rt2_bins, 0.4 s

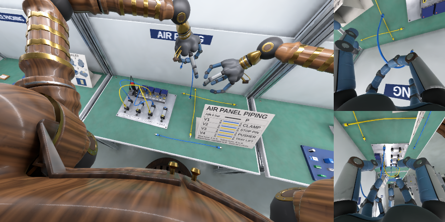R 634 -108 371, -4 58 -82, -68 58 44, 69, tips 0 -44 179, 44 0 179, 0 44 179, -44 0 179. L 733 31 427, 28 -28 -92, -37 85 -37, 0, tips 0 8 163, 116 1 177, -1 -9 164, -116 0 177. Base. Camera 104 16 872, 49 13 -86, 25 -97 0

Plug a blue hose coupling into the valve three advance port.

0 161 190 125 128 128 128 165 128 128 128 128 128 128 128 128 128 128 128 128 131 173 158 127 107 76 255 128 128 128 128 128 128 128 128 128 128 128 128 128 128 128
